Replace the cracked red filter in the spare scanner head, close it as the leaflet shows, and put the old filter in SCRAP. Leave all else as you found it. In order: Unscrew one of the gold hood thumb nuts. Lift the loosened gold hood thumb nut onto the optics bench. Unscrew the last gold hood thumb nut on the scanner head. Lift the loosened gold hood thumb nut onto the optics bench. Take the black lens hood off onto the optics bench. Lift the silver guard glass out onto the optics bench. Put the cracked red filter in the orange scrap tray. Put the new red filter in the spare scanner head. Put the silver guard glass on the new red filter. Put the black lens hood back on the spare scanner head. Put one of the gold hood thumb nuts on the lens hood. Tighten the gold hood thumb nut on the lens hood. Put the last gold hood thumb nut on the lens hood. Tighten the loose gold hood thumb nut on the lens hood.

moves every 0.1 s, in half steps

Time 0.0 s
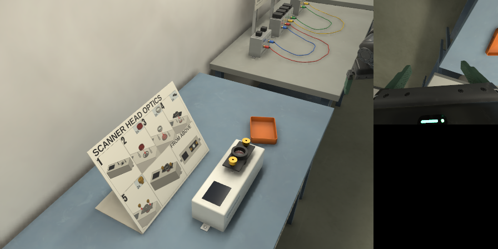C538 R640652480516594529402513512110e659556386

hold
R492498499501504502500
R479496499503512508500
R453492498505524516500
R424488495508538527500
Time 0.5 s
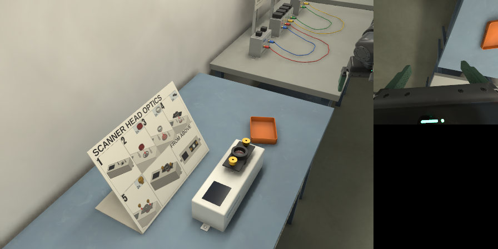C538 R633651480511595530403503526110e658556386

R404486490509548531500
R399484486507550535500
R398482482503552538500
R399480476501552537500
R397480470498550537500
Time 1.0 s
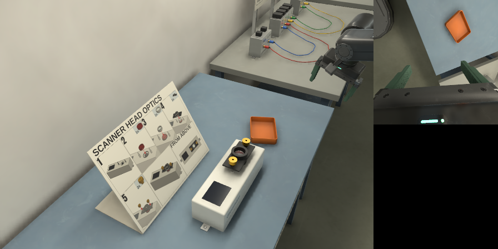C538 R605646475495595532431473568110e655556385

R398480465493550538500
R400480461491552537500
R402478457489552538500
R404478450485550536500
R405476444482548536500
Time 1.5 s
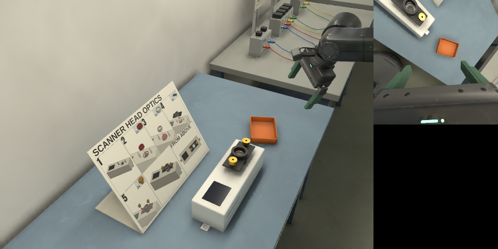C538 R577641463477593529483467593110e651556384

R407476440479548536500
R409476436475548534500
R414476432473548531500
R420476430472546529500
R437478443477536525500
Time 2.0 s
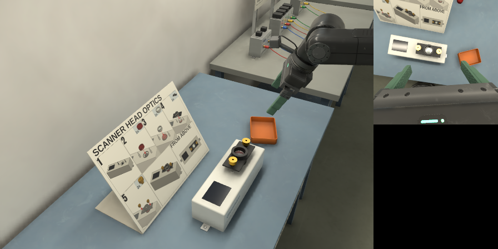C538 R553634445462590521533492594110e648556381

R460484460482522516500
R481492479489510508500
R494496492
hold
hold
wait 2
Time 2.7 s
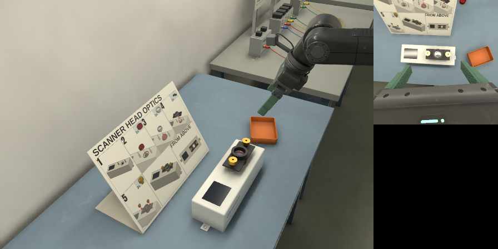C538 R549633441459589518540500592110e648556381

hold
R504498499
hold
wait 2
R500500500
R500508500e500508500
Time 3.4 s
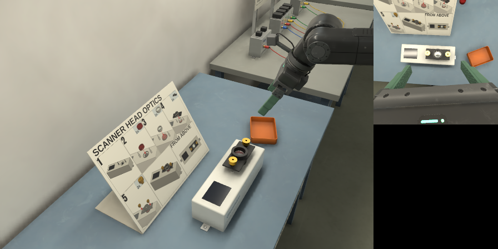C538 R549633441458589518540500592110e648556381

R502520499e502520499
R503532500e502532499
R503540500e500538500
R502550499e498540501
R502546499e500540500
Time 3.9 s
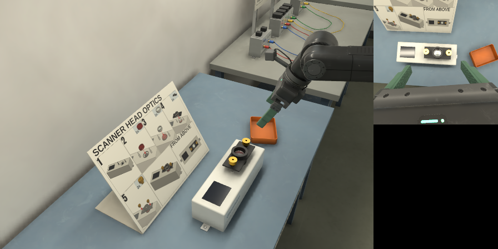C538 R550644441459589518540500592110e647565381

R502538499e502540499
R502536499e502540499
R500538500e500540500
R500538500e500540500
R502538499e502540499
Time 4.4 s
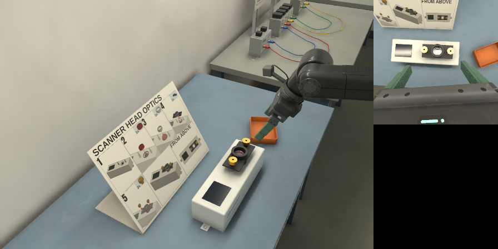C538 R549655441459589518540500592110e647576381

R503538500e502540499
R503538500e502540499
R502538499e502540499
R502540499e500540500
R500538500e500540500
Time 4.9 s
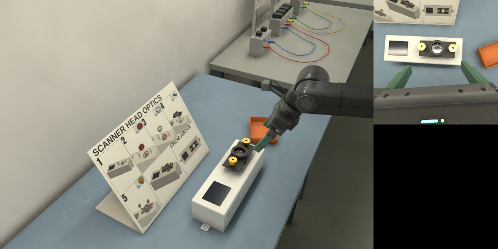C538 R550667441459589518540500592110e648588381

R500532500e502540499
R502520499e503532498
hold
hold
hold
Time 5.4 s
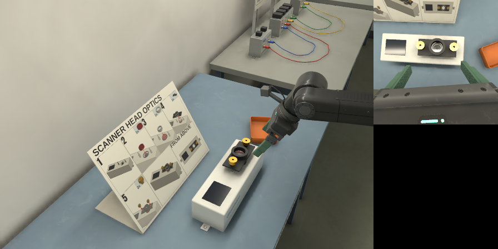C538 R549670441458589518540500592110e648594380

hold
hold
R497502500497512500460
R490504500493524498460
R482508499488538494460
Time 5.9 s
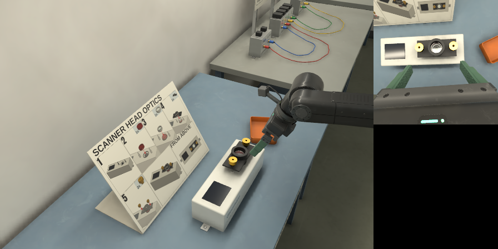C538 R548671441462591519551503586095e646594381

R475510497484554492460
R468514497478568491460
R464516495474576489470
R462516493473580488500
R462514493474582489500
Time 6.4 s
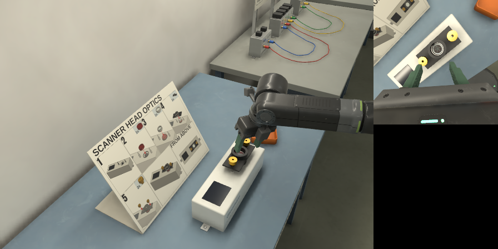C538 R538675440486598516594509532049e628600385

R461514492474582489500
R463514491474580489500
R468518491478568491500
R478520494484550495500
R489524496490528497500
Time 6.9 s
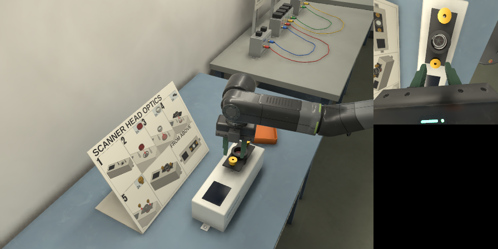C538 R529680438500600501595500470040e610610392

R499528498
R502524499
R503516500
hold
R503502500500500500460
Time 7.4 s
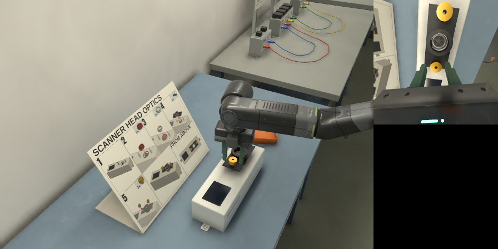C538 R529685438500600500595500468040e609611392

R502500499
hold
hold
hold
hold
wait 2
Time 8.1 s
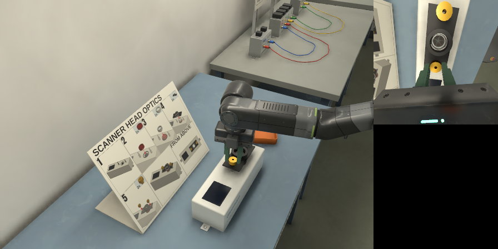C538 R529685437501600500595500468025e608611392

R501498502500452503500
R501496502500402503500
R501496502500386500500
R500496500502384499500
R500496500500384500500
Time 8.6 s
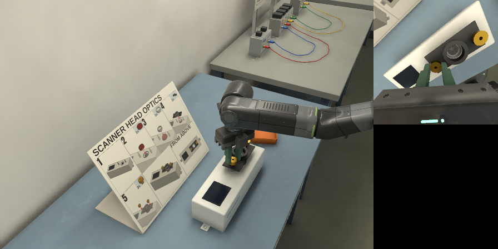C538 R529685437500600500583500556024e609611393

R500496500500384500500
R501496502501384502500
R501496502501382502500
R501496502501382502500
R500496500500384500500
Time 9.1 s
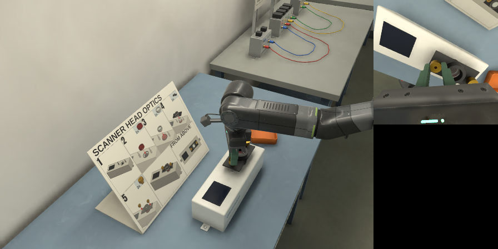C538 R529685437500600500487500599024e609611393

R500496500500384500500
R500496500501384502500
R500496500501384502500
R500496500500382500500
R501496502500382500500
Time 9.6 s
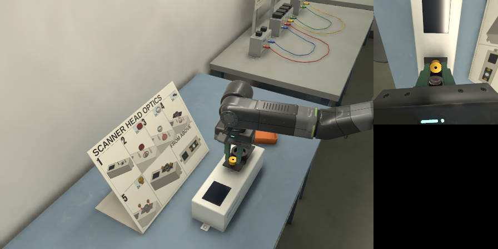C538 R529685437501600500406500533024e608611392

R501496502498384501500
R501496502498384501500
R500496500501382502500
R500496500501384502500
R500496500501392502510
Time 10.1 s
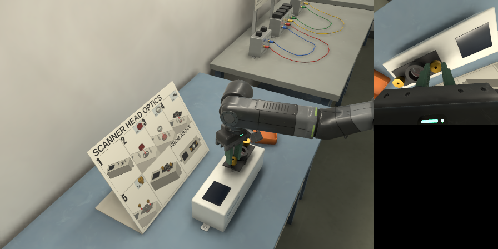C538 R529685437500600500428500431024e609611392

R500496500501432502508
R501496502500476500500
hold
R502498499
hold
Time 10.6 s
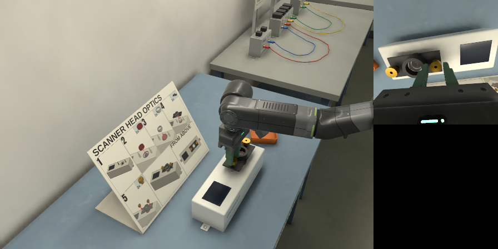C538 R529685438500600500443500418032e608611393

R502498499501508502500
R503498500501548502500
R503498500498592501500
R503500500498612501500
R503500500500616500500
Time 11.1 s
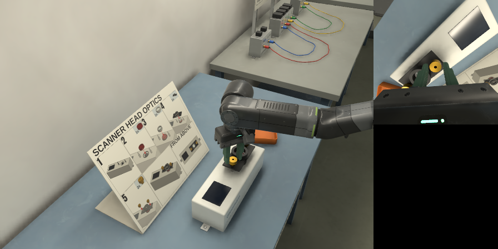C538 R529685438500600500403500474032e609611393

R502498499500616500500
R502498499500614500500
R503498500500614500500
R503498500500614500500
R502498499500616500500
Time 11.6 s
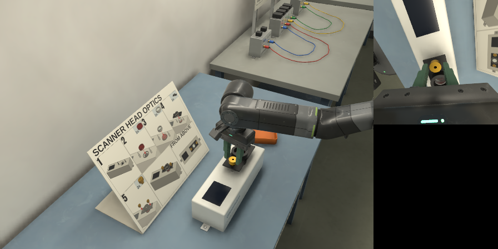C538 R529685438500600500433500574032e609611392

R502498499500616500500
R503498500500614500500
R503500500500614500500
R502500499501616502500
R502498499501616502500
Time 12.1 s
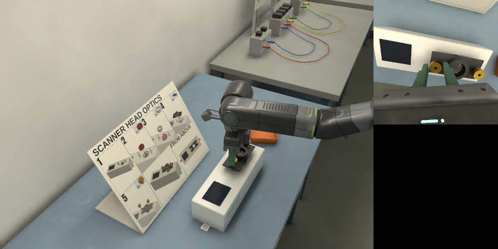C538 R529685437500600501537499593032e609611392

R503496500498614501500
R503498500498614501500
R503500500500616500500
R502498499500616500500
R502498499500614500500
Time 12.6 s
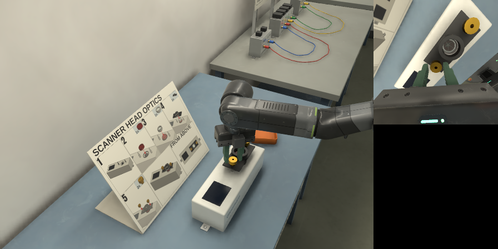C538 R529685438500600500600500509032e609611393

R502498499501614502500
R503500500501614502500
R503498500498616501500
R503498500498616501500
R502498499500614500500
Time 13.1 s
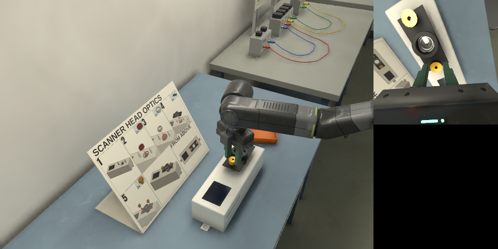C538 R529685438500600500553500415032e609611393

R502498499500614500500
R502500499501608502468
R503500500501566502500
R503498500500522500500
hold
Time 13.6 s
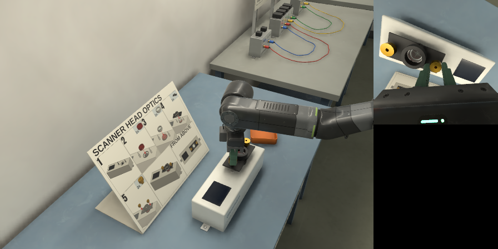C538 R529685437500600500492500400026e609611392

hold
hold
R503498500500450500500
R503496500500402500500
R503496500500386500500
R503498500500386500500
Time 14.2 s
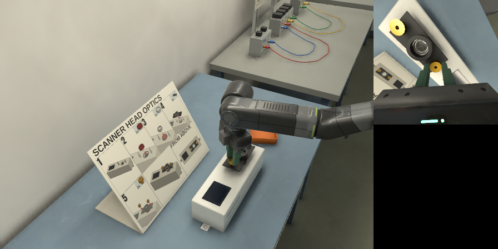C538 R529685437500600500549500413026e609611392

R503496500500386500500
R501496502500384500500
R501498502500384500500
R501498502500386500500
R501498502500386500500
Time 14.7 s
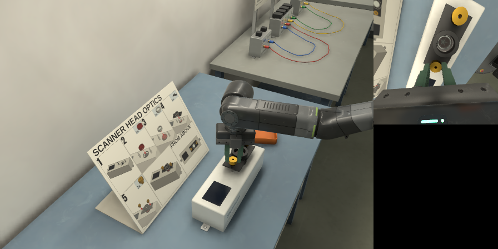C538 R529685437500600500600500505026e609611392

R501498502500384500500
R501498502501384502500
R501498502501384502500
R501498502502386499500
R502498499502386499500
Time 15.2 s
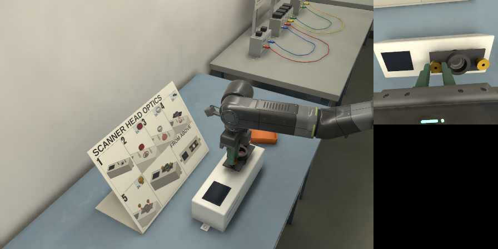C538 R529685438500600500540500591025e609611393

R503498500500384500500
R503498500500384500500
R503498500500386500500
R503498500500386500500
R503498500500384500500
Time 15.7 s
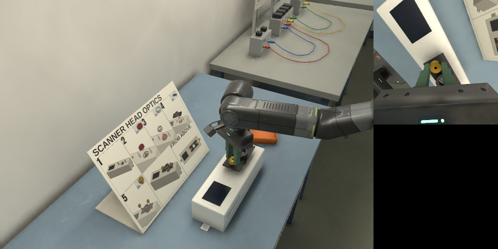C538 R529685437500600500437500577024e609611392

R501498502500384500500
R501498502500384500500
R501498502500386500500
R501498502500386500500
R501498502501384502500
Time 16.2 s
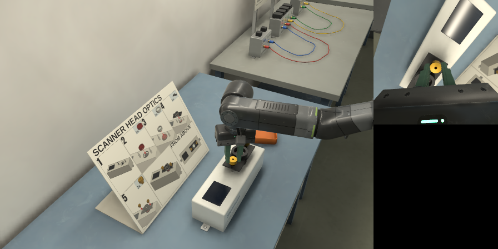C538 R529685437500600500403500478024e609611393

R501498502501384502500
R501498502501394502510
R501498502500434500508
hold
hold
